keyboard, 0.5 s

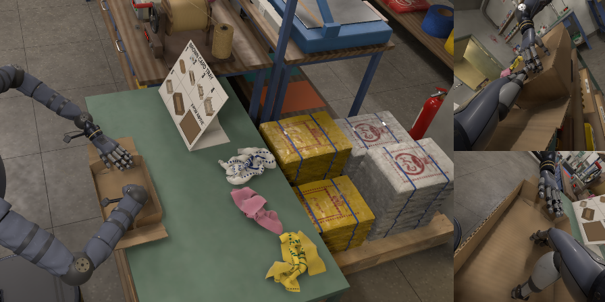R -206 1415 1049, 0 100 3, -30 -3 95, 96, tips 16 -12 122, 21 106 124, 4 107 125, -12 107 122, -28 105 102. L -300 1426 1243, 35 89 -28, -68 45 58, 28, tips 55 -104 74, 26 -140 101, 4 -154 102, -18 -145 98, -39 -121 88. Base. Camera 2270, 8 72 69, 99 -11 0

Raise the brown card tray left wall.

R> r46 L> little -1 1 0
